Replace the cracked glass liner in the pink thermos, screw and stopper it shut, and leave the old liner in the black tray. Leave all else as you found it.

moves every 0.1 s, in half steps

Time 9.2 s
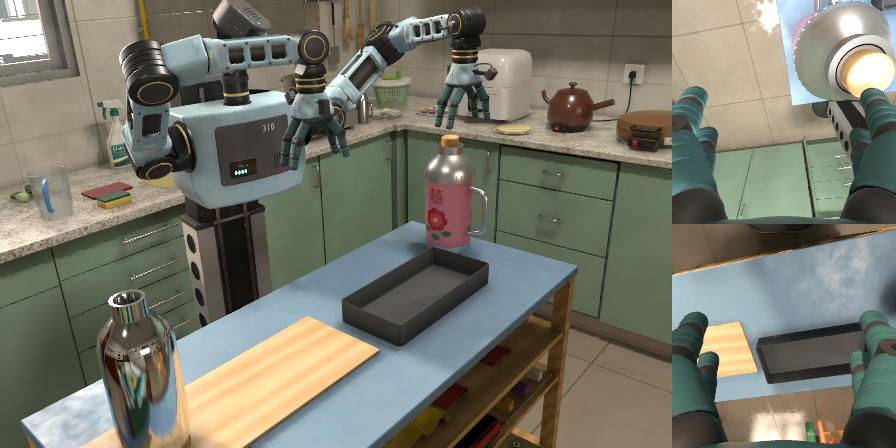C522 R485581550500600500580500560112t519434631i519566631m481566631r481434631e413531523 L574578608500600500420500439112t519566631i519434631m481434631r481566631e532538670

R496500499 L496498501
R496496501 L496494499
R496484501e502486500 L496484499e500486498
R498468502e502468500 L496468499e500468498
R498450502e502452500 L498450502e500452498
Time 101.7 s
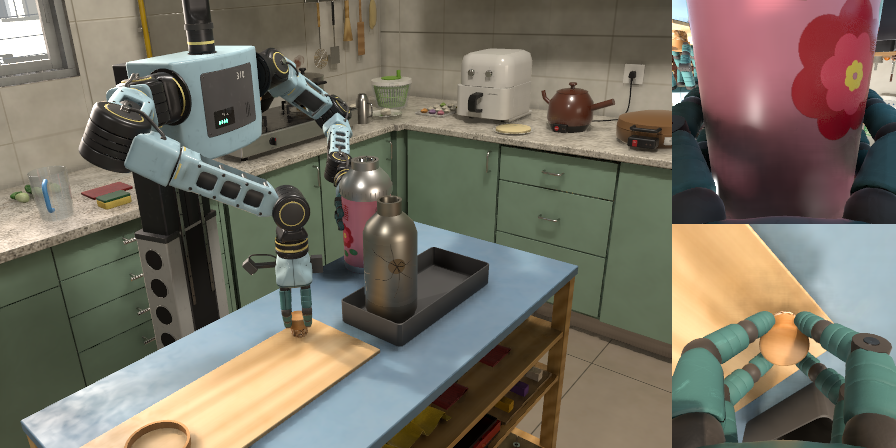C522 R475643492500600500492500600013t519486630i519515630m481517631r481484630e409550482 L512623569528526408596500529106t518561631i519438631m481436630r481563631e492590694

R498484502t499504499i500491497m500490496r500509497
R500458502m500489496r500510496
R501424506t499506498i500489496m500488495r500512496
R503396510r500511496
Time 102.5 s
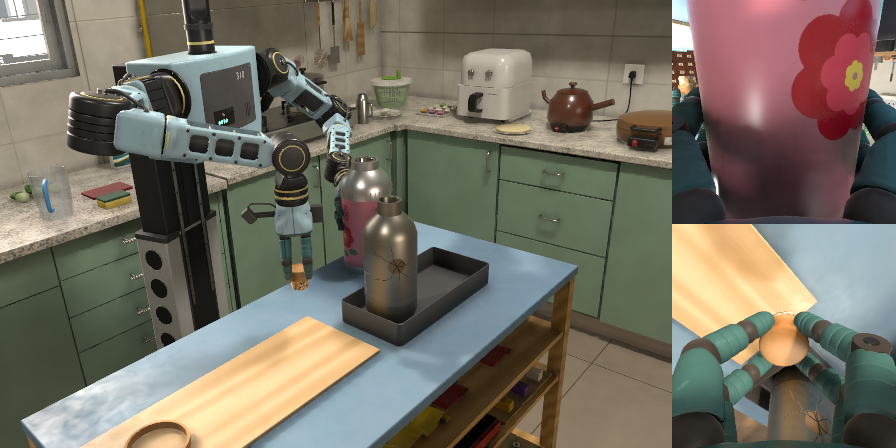C522 R477617496500600500492500600013t519486630i519515630m481516630r481483630e404544482 L512623569528526408596500529106t518561631i519438631m481436630r481563631e492590694

R535380576i500484494e545452511
R543388591t499510496i500483493m500482492r500518492e562446517
R547400604m500481491r500519492
R554412615i500482492
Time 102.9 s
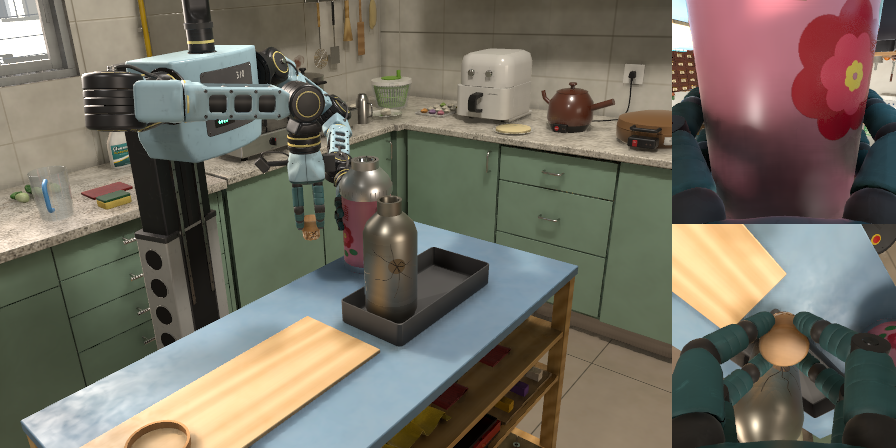C522 R484598510500600500492500600013t519486630i519515630m481516630r481484630e412535484 L512623569528526408596500529106t518561631i519438631m481436630r481563631e492589694

R559422624m500481492
R562432630
R563442635
R563450637
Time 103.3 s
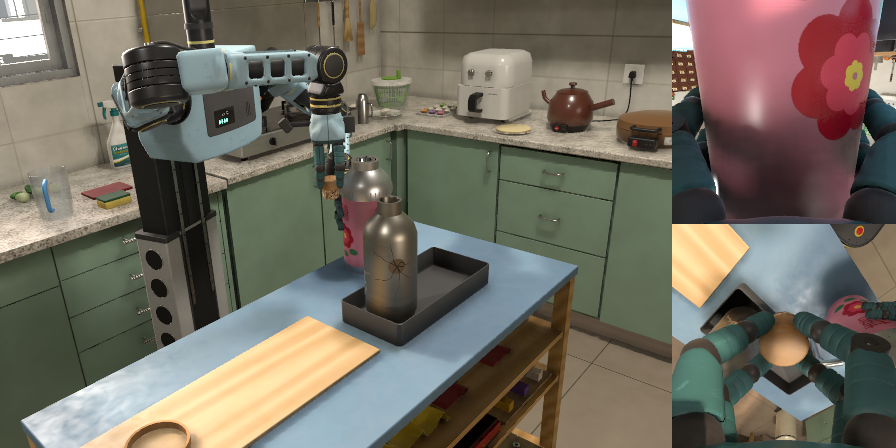C522 R494586530499600499492501600013t519486630i519515630m481516630r481484630e428528492 L512623569528526408596500529106t518561631i519438631m481436630r481563631e492589694

R563454637e600466579
R561458634e592470586
R558462630e585474593
R557470624
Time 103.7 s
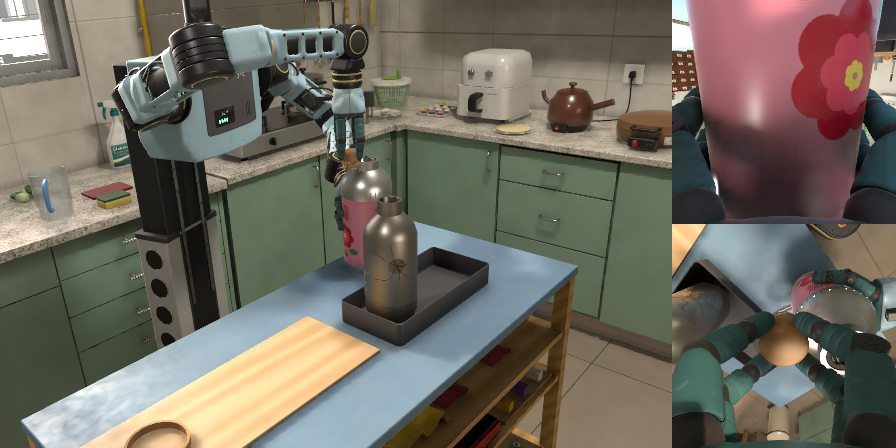C522 R504579552499600500492500600013t519486630i519515630m481516630r481484630e444523506 L512623569528526408596500529106t518561631i519438631m481436630r481563631e491589694

R549480606
R538494584
R522504554
R510506528
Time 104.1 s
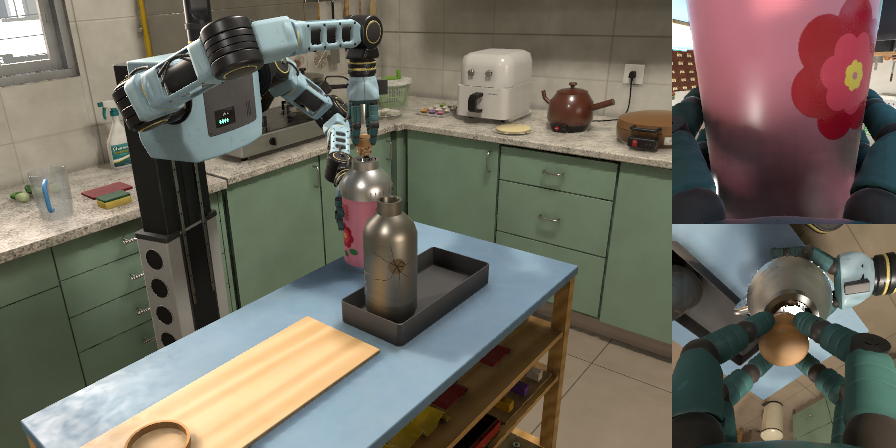C522 R512577568499600500492500600013t519486630i519515630m481516630r481484630e453522519 L512623569528525407596500529106t518561631i519438631m481436630r481563631e492590694

hold
hold
hold
hold
hold
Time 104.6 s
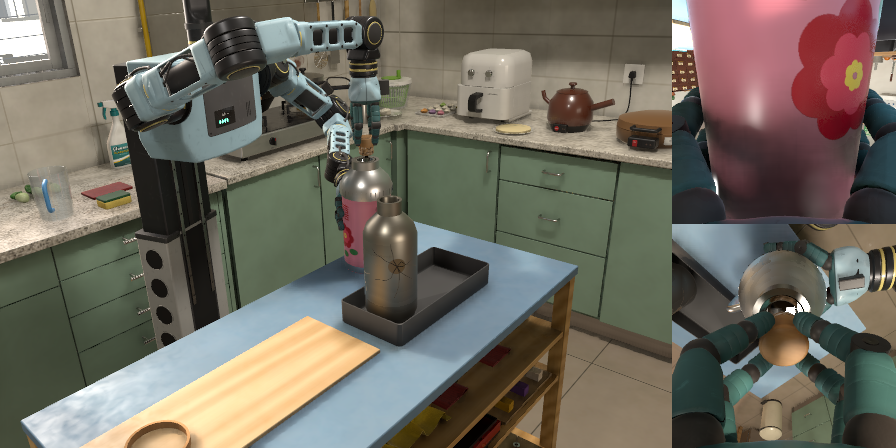C522 R512578569500600500492500600013t519486630i519515630m481516630r481484630e454522519 L512623569528525408596500529106t518561631i519438631m481436630r481563631e492589694

hold
R494500497
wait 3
R496498499
hold
hold
R494504497
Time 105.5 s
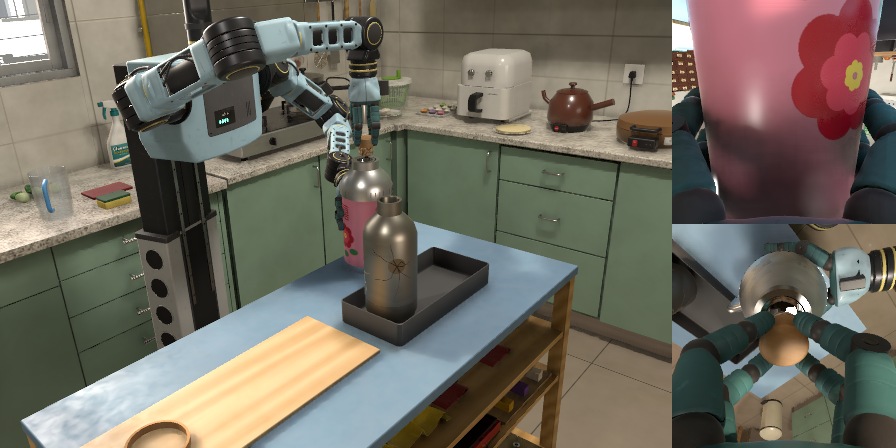C522 R512578569500600500492500600013t519486630i519515630m481516630r481484630e454522519 L512623569528525408596500529106t518561631i519438631m481436630r481563631e492590694

R492512497
R492520497
R494526499
R496528499
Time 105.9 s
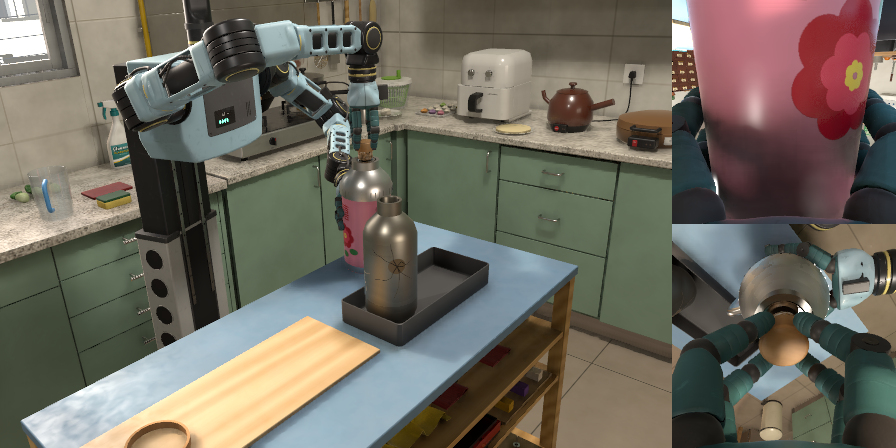C522 R512580569500600500492500600013t519486630i519515630m481516630r481484630e454523518 L512623569528525408596500529106t518561631i519438631m481436630r481563631e492590694

R496526499
R496522499
R496518499
R496514499
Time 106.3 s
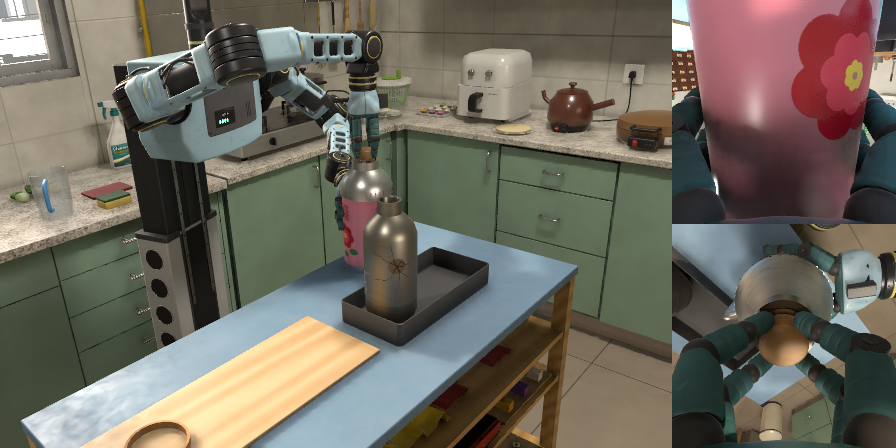C522 R512584569500600500492500600013t519486630i519515630m481516630r481484630e454525518 L512623569528525408596500529106t518561631i519438631m481436630r481563631e492590694

R496512499
hold
hold
Ri501483492m501481491r501519491
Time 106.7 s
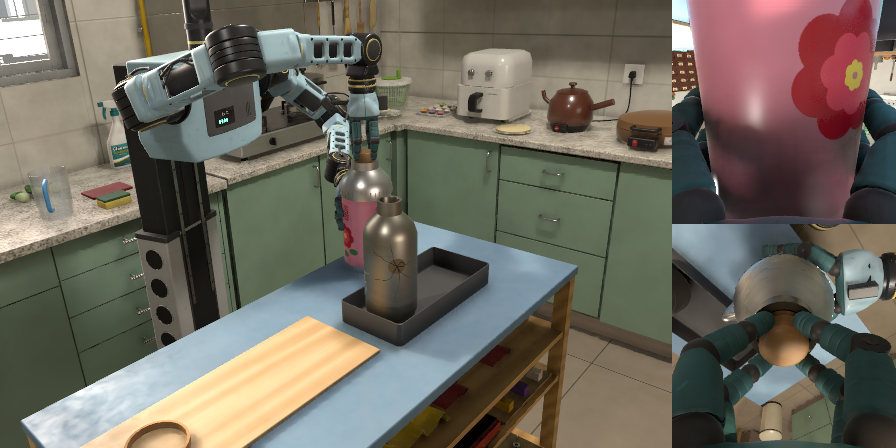C522 R512586569500600500492500600013t519486630i519514630m481516630r481484630e454525518 L512624569528525408596500529106t518561631i519438631m481436630r481563631e491590694

hold
Rt499510497i501482492m501481491r501519491
Ri501482492m501480491r501520491
R496502497500502500500t500505498i501491496m501490496r501511496
R496498497t500500499i500501500m500501500r500501500
R496494497500504500500t500498500i500502500m500502500r500498500
R496494499500504500500t500496500i500504500m500504500r500496500
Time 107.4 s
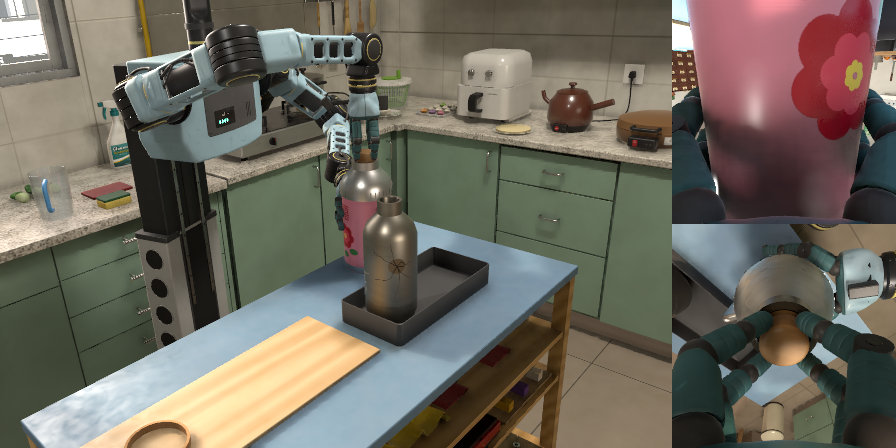C522 R512585569500600500493500600016t519484630i519517630m481518630r481482630e454525518 L512623569528525408596500529106t518561631i519438631m481436630r481563631e492590694

R496492499500504500500t500488500i500510500m500510500r500489500
R496490499500504498500t499478500i500520500m500520500r500480500
R496476499t499483501i500517501m500516501r500484501
R496452499t499491501i500511501m500509501r500491501
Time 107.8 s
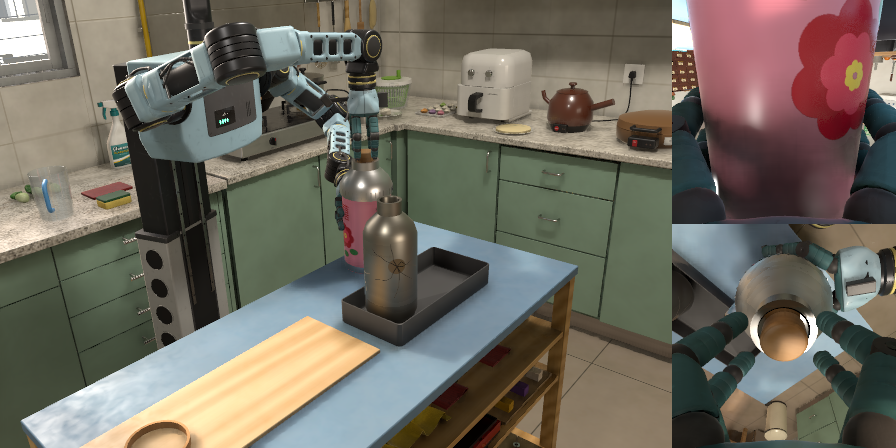C522 R512583569500600500496500600054t518464631i519534631m481535631r481465631e454524518 L512623569528525408596500529106t518561631i519438631m481436630r481563631e492590694

R488426498500502500500r500498500
R476406497i500501500
R453402493
R425410489
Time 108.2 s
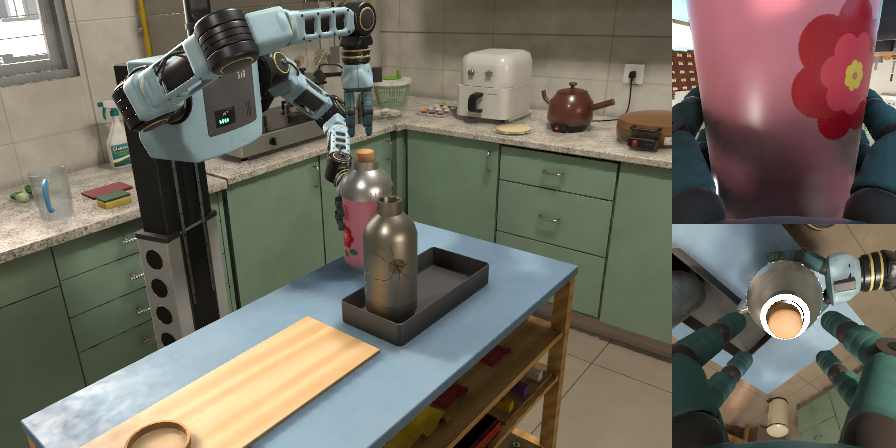C522 R508569568500600500496500600056t518464631i519536631m481536631r481465631e451519517 L512623569528525407596500529106t518561631i519438631m481436630r481563631e492590694

R411426487
R415442488
R437462491
R462480494
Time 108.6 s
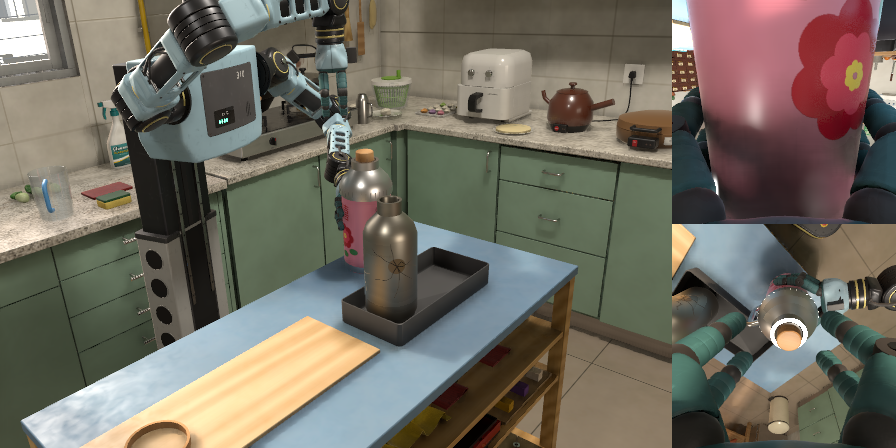C522 R496560566501600500496500600056t518464631i519536631m481536631r481465631e443514511 L512623569528525408596500529106t518561631i519438631m481436630r481563631e492590694

hold
hold
hold
L498500500500502500500t500475504i500528504m500536505r500474504
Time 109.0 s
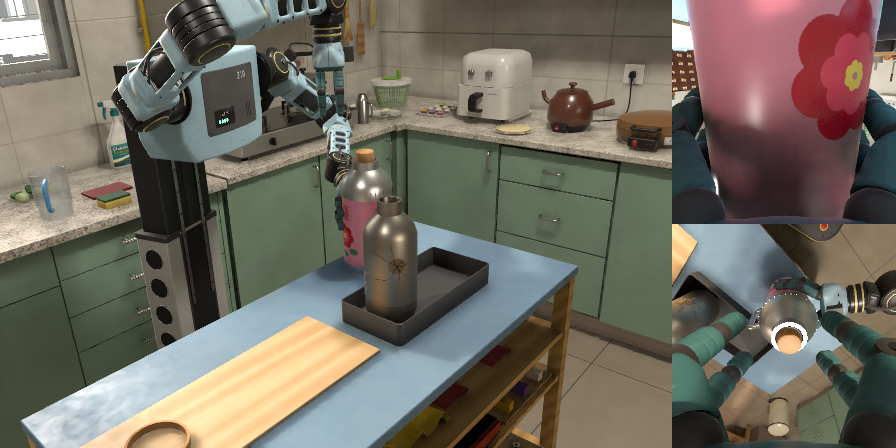C522 R494559566500600500496500600056t518464631i519536631m481536631r481465631e442513511 L512623569528525408596500529106t518561631i519438631m481436630r481563631e492590694

R496498499 Lt500492502i500509502m500512503r500492502
L498500500500504500500t500501500i500499500m500499500r500501500
Lt500503500i500497500m500497500r500503500
L498498500500504500500t500504500i500495499m500496499r500504500
